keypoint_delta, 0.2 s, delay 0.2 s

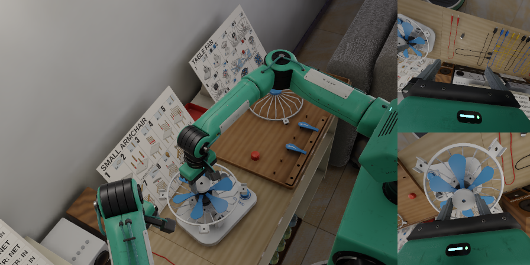R -105 1095 712, 0 100 0, -69 0 -72, 54. L -223 894 420, 0 100 0, -48 0 -88, 110. Base. Camera 1322, -8 76 64, 99 10 0

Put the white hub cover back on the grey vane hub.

R500508502493501493507501507 L500500500 B500500500
